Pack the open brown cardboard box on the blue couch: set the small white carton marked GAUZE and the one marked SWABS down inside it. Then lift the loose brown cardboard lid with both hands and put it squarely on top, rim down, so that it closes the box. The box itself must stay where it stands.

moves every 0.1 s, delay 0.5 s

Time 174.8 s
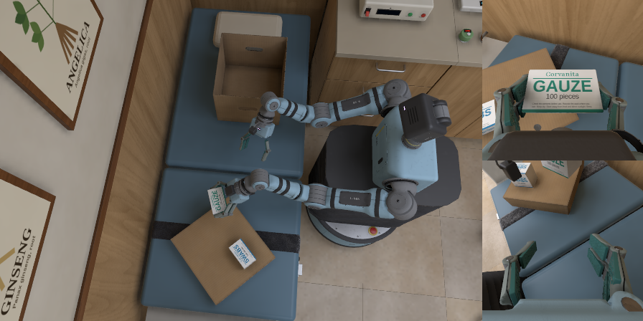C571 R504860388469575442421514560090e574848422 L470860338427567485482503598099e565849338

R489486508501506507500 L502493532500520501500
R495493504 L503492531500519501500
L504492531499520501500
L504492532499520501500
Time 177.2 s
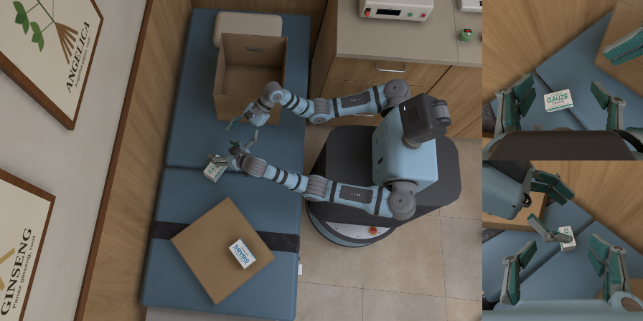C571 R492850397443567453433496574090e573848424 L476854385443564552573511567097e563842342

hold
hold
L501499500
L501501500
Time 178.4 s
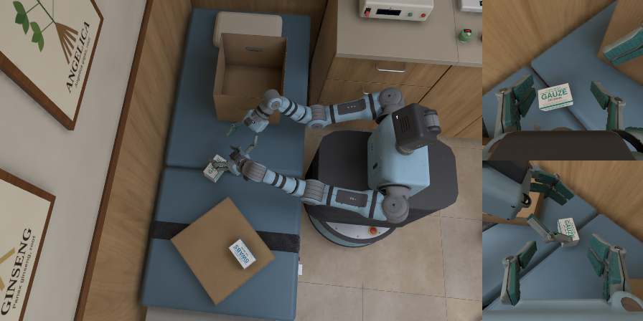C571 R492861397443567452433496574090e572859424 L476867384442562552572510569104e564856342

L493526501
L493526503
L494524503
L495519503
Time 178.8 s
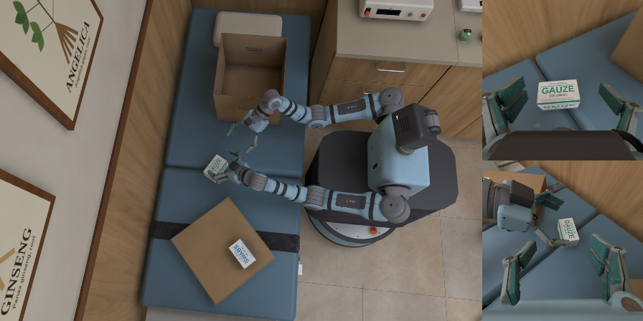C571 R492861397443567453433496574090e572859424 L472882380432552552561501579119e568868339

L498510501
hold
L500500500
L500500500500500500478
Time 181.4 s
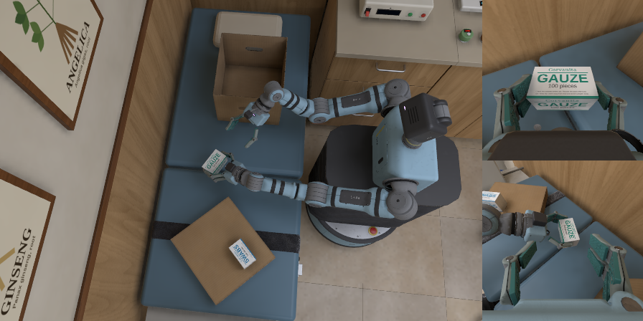C571 R492846397443567452433496574090e573844424 L468882381430550551558499581099e567850339

R511502498497508500500 L517461503500517498500
R512502498496509500500 L520460503500518498500
R512502498496509500500 L523458503500519498500
R512503497497509499500 L524457504500519499500
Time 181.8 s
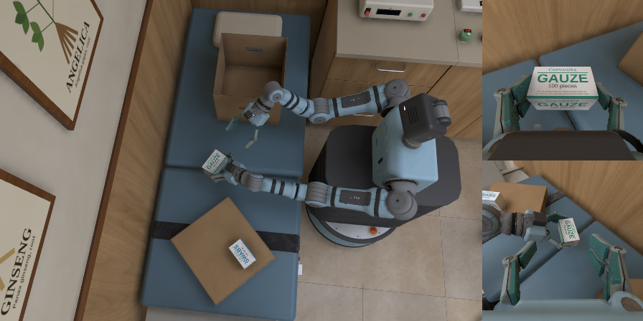C571 R493846397443567453434496575090e573845423 L468880381431550553560499580099e567850339

R511503498497508499500 L522462503500516499500
R509503498497506499500 L519471502500513499500
R505502499 L512484502500508499500
L505494501500504499500
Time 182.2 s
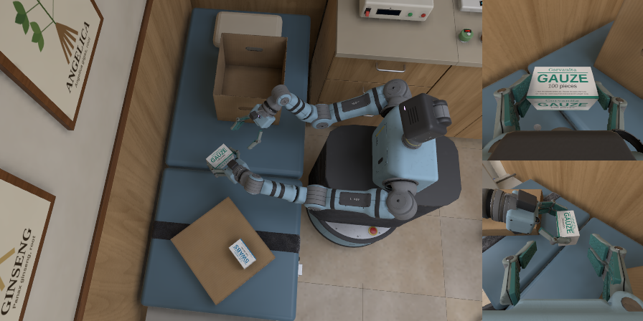C571 R497847397436564457444500583090e577853419 L476863382447553567578498563099e564847335

hold
R501500500500500500500
R501499500
hold
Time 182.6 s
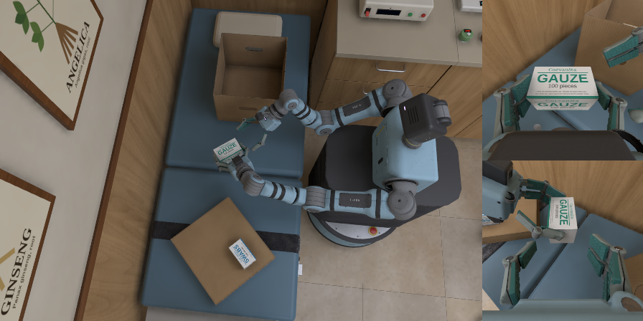C571 R501848396433563461452504588090e579857416 L484851383461553575588497548099e562843333

hold
hold
R495505496
R489510492
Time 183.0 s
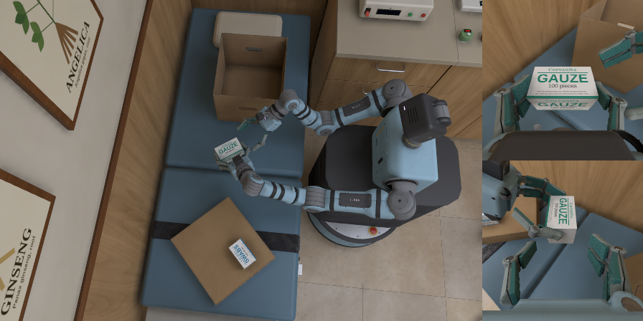C571 R501848396433563461452504588090e580857416 L484851383462554575588497547099e562842333

R486513491
R486514491
R487514491
R488512492
R493507495
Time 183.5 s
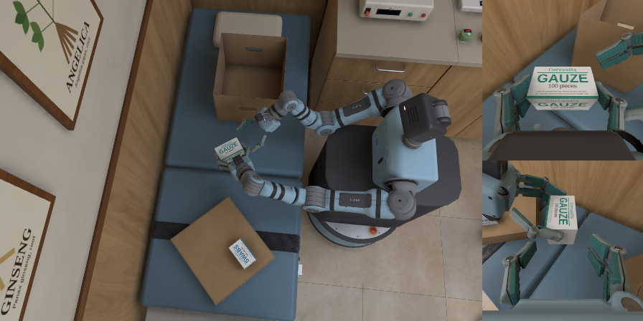C571 R499850395434564461452504588090e579856415 L484851383462554575588497547099e562842333

hold
hold
R500499500500500500467
R500500500
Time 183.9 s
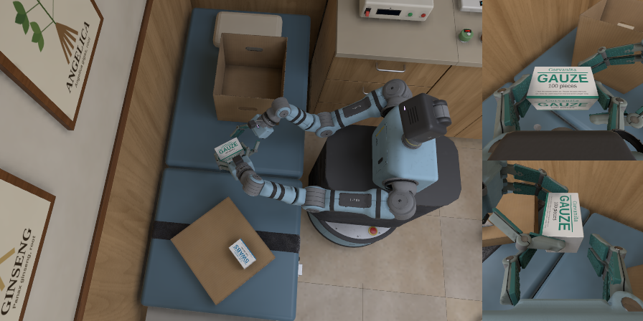C571 R493856391434564461452504588090e579856413 L484851383462554575588497547099e562842333

hold
hold
hold
hold
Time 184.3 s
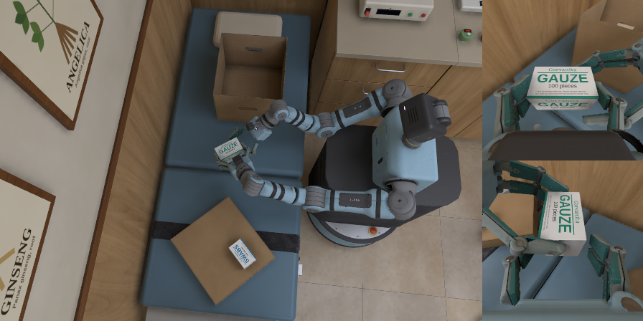C571 R492857390434564461452504588085e579856413 L484851383462554575588497547099e562842333

R500499500500501501497 L500500500500500500515
hold
R500499500500500500500
hold
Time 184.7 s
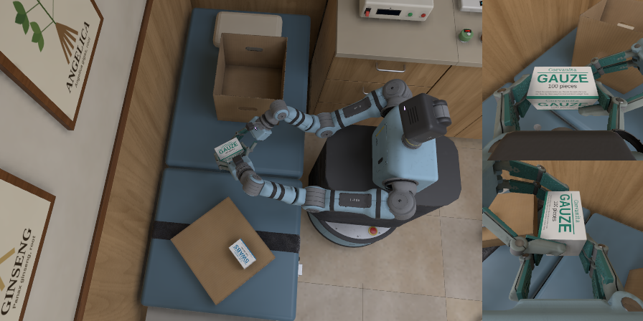C571 R492857390434564461452504588059e579856413 L484851383462553575588497547099e562842333

hold
hold
L502497498
L507488487
R500498502 L511479474500500500486
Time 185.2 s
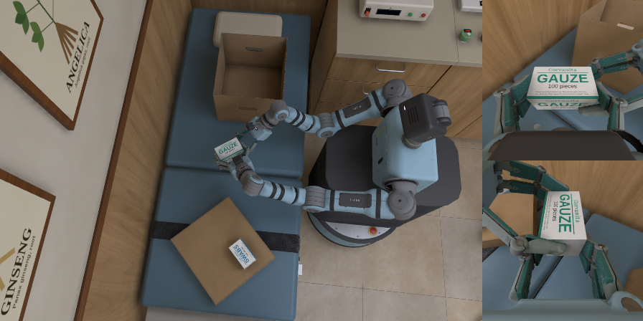C571 R492857390433564461452504588059e579856413 L484851383462553575588496547105e562842332

R499490515502502500500 L511483461499500499500
R498481530503504499500 L508494452498500498500
R498474542504505498500 L505505447497500498500
R498471547504505498500 L503512445496499498500
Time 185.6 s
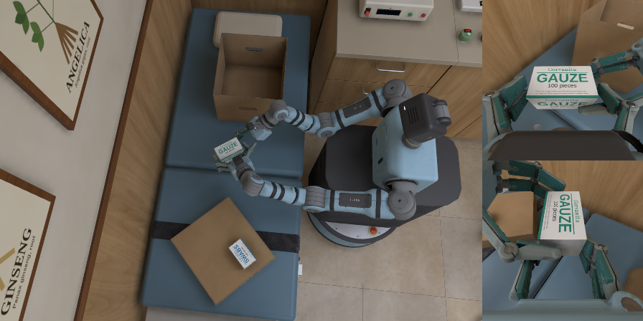C571 R492857390434564461452504588059e579856413 L485850382462553575588497547114e562843331

R500470548505505498500 L503515445496499497500
R503470549505506498500 L504515445496499497500
R504471549505506498500 L504516445496498497500
R504472550505506498500 L504518445496498498500
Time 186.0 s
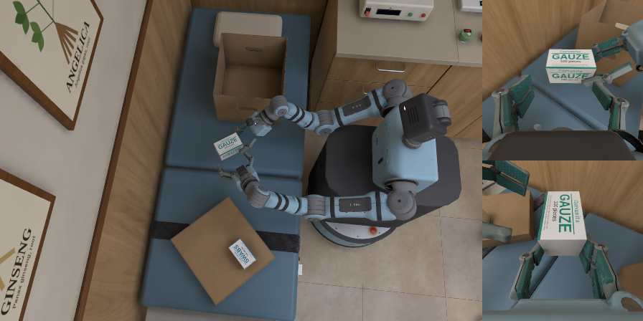C571 R492850401433566466456501590059e576852419 L488846362461556573587497549100e562845319

R504476549505506497500 L506518447496498498500
R504479551505507497500 L509517447496497498500
R504483552505507498500 L510516449496497498500
R505487554505507498500 L510515450496497498500
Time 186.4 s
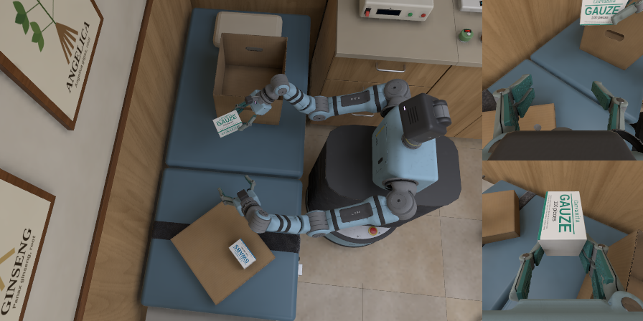C571 R493838422433570476463496593059e572842432 L490852339462561569586496551100e565845305

R506490556505507497500 L511515449496497498500
R507493556505507496500 L512514449496497498500
R509496556505507496500 L513512448495497498500
R511500557505507497500 L514511449495496498500
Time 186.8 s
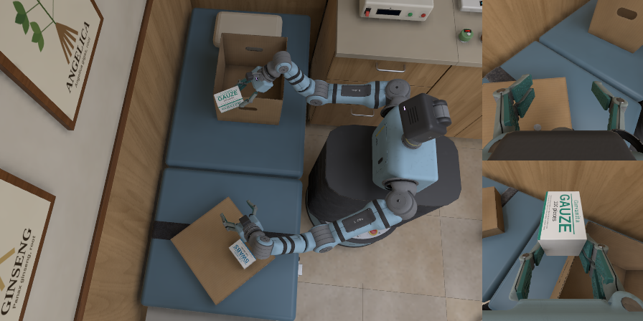C571 R494830440434574485470492595059e571833444 L492858319461564566584497554100e569845293

R512507554505507496500 L513509457496497499500
R512515549504506495500 L511508467497497499500
R509530533502504493500 L505505482
R508544519499502491500 L501502494
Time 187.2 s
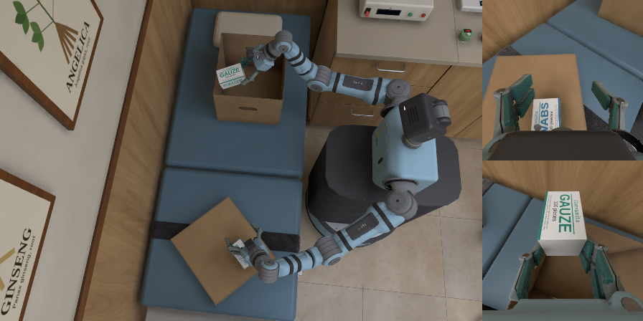C571 R497827463437578496478488597059e573825455 L497865298460569561582497557100e574843283

R507553511498500490500
R506554506497499491500 L500500501
R506555503497500491500
R506553502497500492500
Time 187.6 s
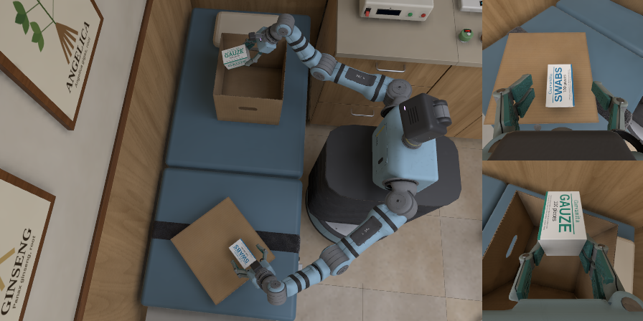C571 R502831484443582504485485598059e577823463 L501868282459572556580499560100e577840277

R506550502497500493500
R506543502498500494500
R505537501498500495500
R505532499499500496500
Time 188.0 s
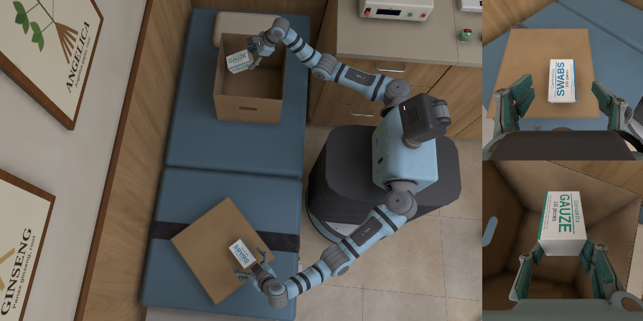C571 R505856488456590500483492598059e579831465 L501868281459572556580499561100e577840277

R505529499499500496500
R505527500499500497500
R504516500
R502504500500500500500
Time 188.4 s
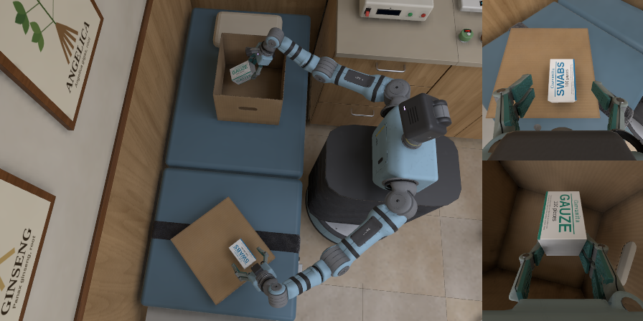C571 R507874489465593496482497598059e580835465 L501868281459572556580499561100e577840277

R500499500
hold
hold
R499503500 L500511501500500500490
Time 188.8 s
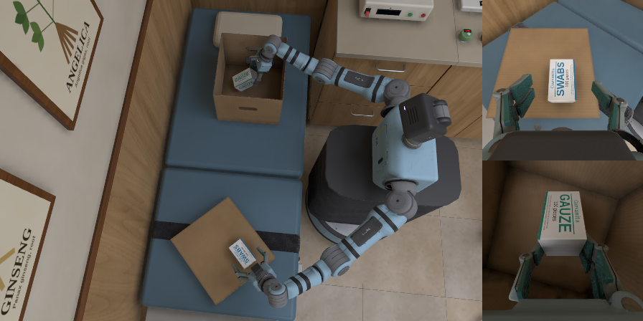C571 R509886489470595494482500598059e580838464 L501868281459572556580499561100e577840277

R499506500 L499523502
R499507500 L498528503
R500508501 L498527504
L498524504
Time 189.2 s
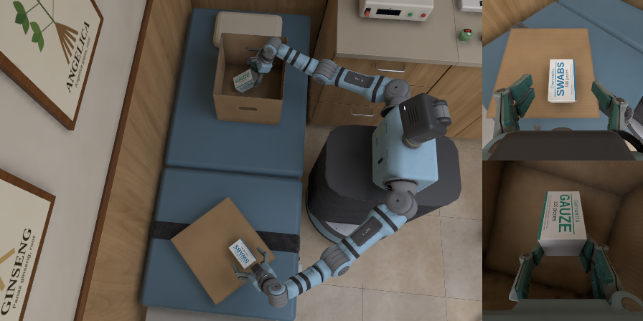C571 R509886489470595494482500598059e580837464 L501868281459572556580499561100e577840277

L498522504
L498514502
hold
hold
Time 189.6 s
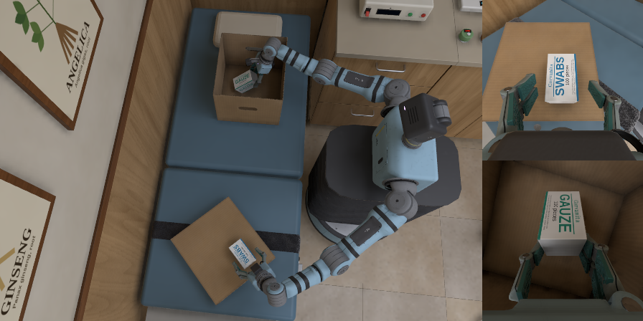C571 R509889489470595494482500598059e580837464 L501878282459572556580499560090e577844279

R500500500500500500526 L501499500499500500467
hold
L500500500
hold
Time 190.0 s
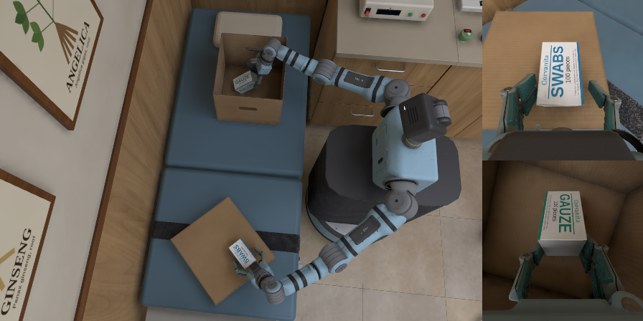C571 R509890489470595494482500598059e580837464 L500885284459572556580499560090e577845280

hold
hold
L500497500500500500497
L501481498
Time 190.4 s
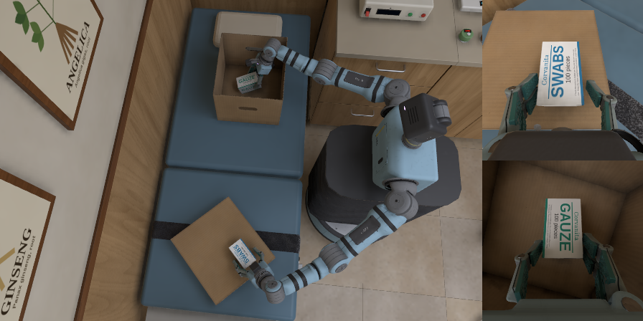C571 R509890489470595494482500598084e580837464 L500885284459572555580499560066e577846280

L502463497
L501454498
L498458501
L498475502
L499490501
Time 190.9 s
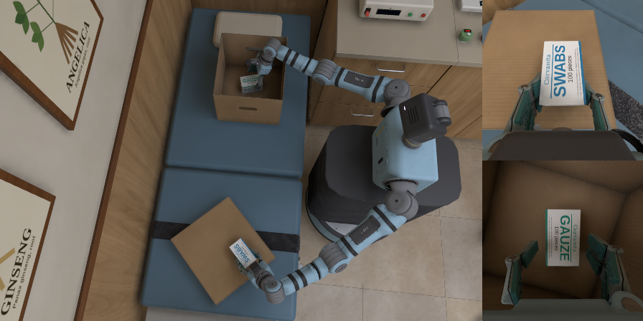C571 R509890489470595494482500598085e580837464 L500884284459572555580499560059e577845280

hold
hold
R492482502502498505500 L497497512501504502500
R483464503503496511500 L495494524500508504500
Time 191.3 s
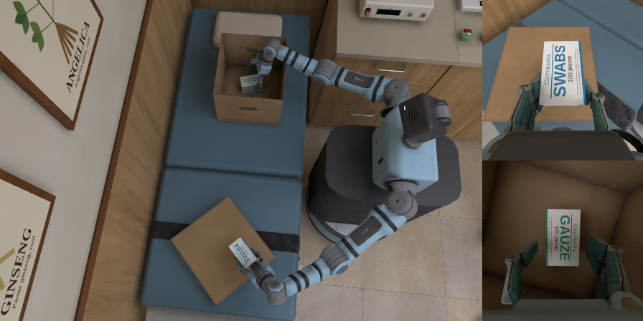C571 R509890489470595494482500598085e580837464 L500867283459573555579500561059e575839279

R480453503504495515500 L495492531499511505500
R481451502505495516500 L497492533499512505500
R482448500505495517500 L496491535499512505500
R483445499505495518500 L496490537500512505500
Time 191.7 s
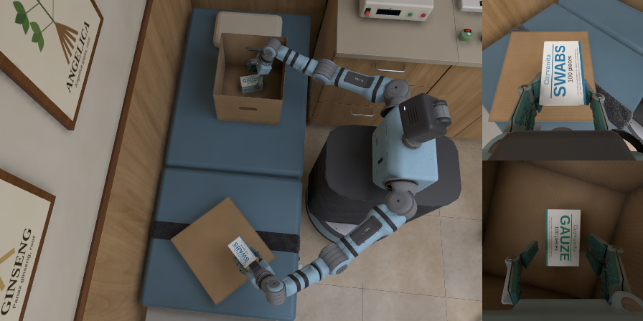C571 R509889489469595495482500598085e580837464 L500866283459572555580499560059e575839279

R485444500505494518500 L496490538500512505500
R487446500505494517500 L498490538499512506500
R488446496505494518500 L499489539499513506500
R490449489505493517505 L501489539500513506500
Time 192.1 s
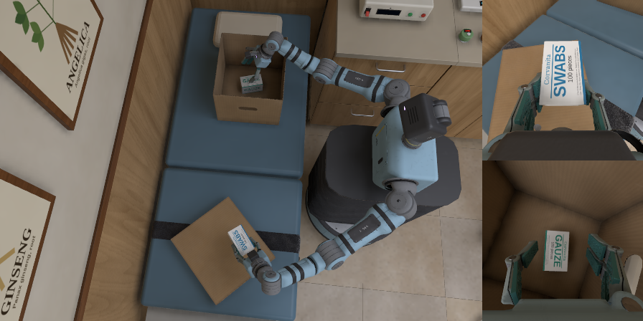C571 R501869490450587498476488596085e581837466 L498864296463570561588506547059e572841285

R494461472504490512500 L501489538500512506500
R499473454503486508500 L501489538500512506500
R504484444501484504500 L501490538500512506500
R507490443501483502500 L501491537499512506500
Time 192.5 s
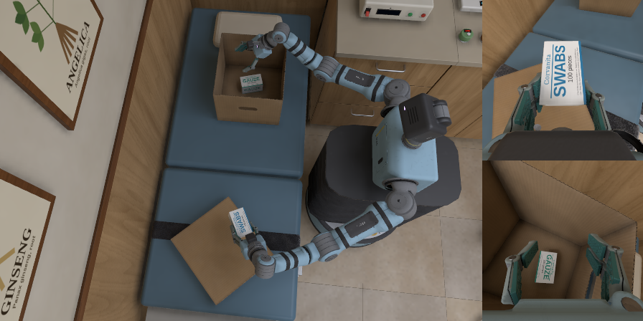C571 R494846490430572500473474593085e582835467 L496860313469569565594514530059e568841292

R508493443501483501500 L502491537499512506500
R510495443500482501500 L502490537499511506500
R514499444500482502500 L502489537500511506500
R518502443501482502500 L503489539500512506500
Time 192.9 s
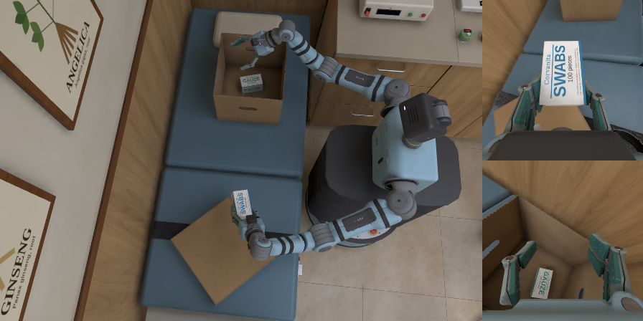C571 R493831476421560492464464586090e580838464 L497855329475567570597522513059e564841301

R519505444501482502500 L504489539499511506500
R519507443500482502500 L505488540499511507500
R520508446500482502500 L506489538500511507500
R521508449501482503500 L507490536500511506500
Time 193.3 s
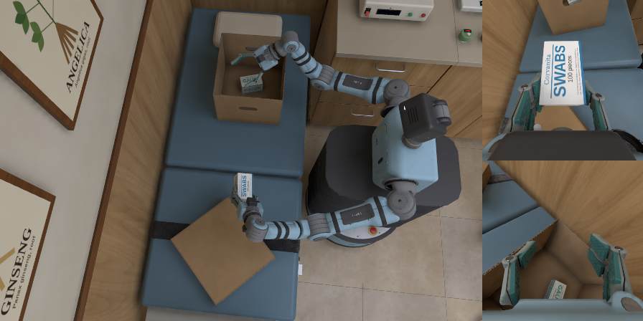C571 R496828452423558475446461575090e578843457 L497851345482567572595531496059e561839310

R526508450501482503500 L507491535500510506500
R529508454500483503500 L507492532500509506500
R526507461500485502500 L507494527499507505500
R518506471500488501500 L505496520500506504500
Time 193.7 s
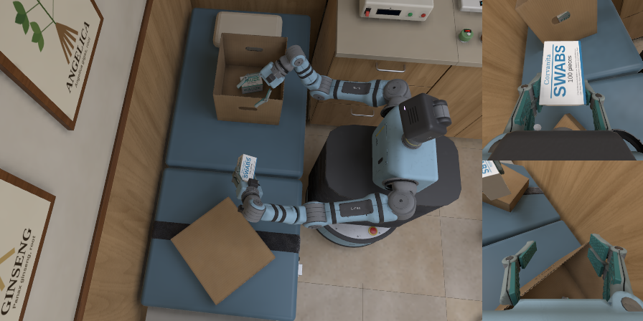C571 R504831429428556459433456560090e578850448 L499847361488566574590539479059e560836321

R510504484 L502498511
R504502494499497500500
hold
hold
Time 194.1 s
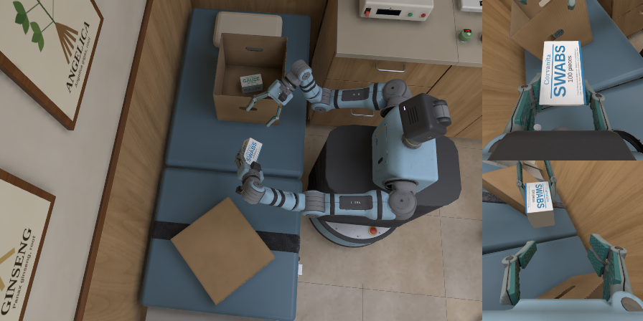C571 R515834409435552444424451542090e580858438 L502844376493566575582546466059e559834329

R494505494
R488510489
R485513487
R485514488
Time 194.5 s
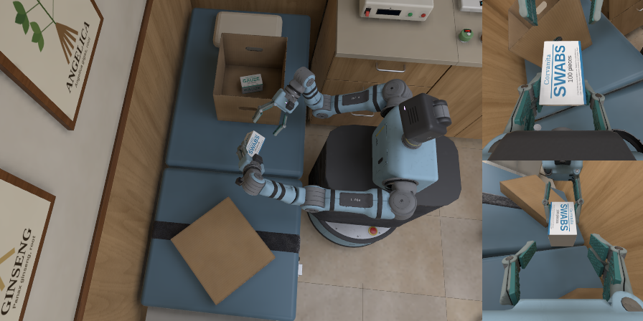C571 R518835403439552439421450537090e580859436 L503843380495566575580548463059e559833331

R485514488
R487513488
R493508493
R498503498
